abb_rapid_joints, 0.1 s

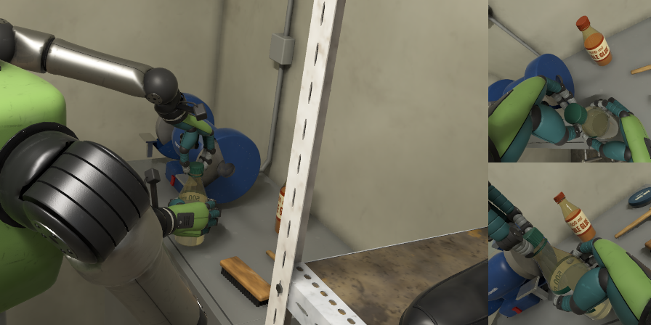R joints 33 -3 -62 69 -49 -56 164, 649 126 94, 74 62 -26, 64 -77 1, 59, tips 15 9 124, 21 82 125, 4 84 125, -13 84 121, -28 81 109. L joints 90 35 -99 93 56 -61 64, 643 126 191, 0 1 -100, -100 8 0, 30, tips 15 -24 125, 24 -70 126, 6 -68 125, -10 -40 66, -22 -39 59. Camera -344 -695 762, 75 53 -40, 61 -79 11
T_ROB_R: MoveAbsJ [33.5,-2.8,-62.3,69.3,-48.6,-56.1,164.0], vmax, fine, tool0;
T_ROB_R: g_MoveTo 59.1;
T_ROB_R: Set_thumb [15.2,8.7,124.3];
T_ROB_R: Set_index [20.7,81.6,125.2];
T_ROB_R: Set_middle [3.7,84.0,125.1];
T_ROB_R: Set_ring [-12.7,84.1,121.2];
T_ROB_R: Set_little [-27.9,80.9,108.9];
T_ROB_L: MoveAbsJ [90.1,35.3,-99.0,92.6,56.3,-61.4,63.9], vmax, fine, tool0;
T_ROB_L: g_MoveTo 30.0;
T_ROB_L: Set_thumb [15.0,-24.2,124.6];
T_ROB_L: Set_index [23.9,-70.3,126.0];
T_ROB_L: Set_middle [6.3,-68.2,125.5];
T_ROB_L: Set_ring [-9.8,-40.0,66.2];
T_ROB_L: Set_little [-21.6,-39.1,59.3];

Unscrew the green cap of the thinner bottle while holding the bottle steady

T_ROB_R: MoveAbsJ [33.5,-2.8,-62.3,69.1,-48.7,-56.0,164.3], vmax, fine, tool0;
T_ROB_R: g_MoveTo 44.6;
T_ROB_R: Set_thumb [16.1,47.9,115.4];
T_ROB_R: Set_index [20.0,62.0,122.1];
T_ROB_R: Set_middle [4.1,71.1,122.9];
T_ROB_R: Set_ring [-11.7,79.3,121.7];
T_ROB_R: Set_little [-27.7,77.4,108.9];
T_ROB_L: MoveAbsJ [89.9,35.3,-98.9,92.4,56.4,-61.5,64.3], vmax, fine, tool0;
T_ROB_L: g_MoveTo 12.3;
T_ROB_L: Set_thumb [17.5,-50.3,114.6];
T_ROB_L: Set_index [21.8,-56.1,120.9];
T_ROB_L: Set_middle [5.8,-57.6,119.9];
T_ROB_L: Set_ring [-9.8,-40.0,63.2];
T_ROB_L: Set_little [-20.5,-39.1,56.7];
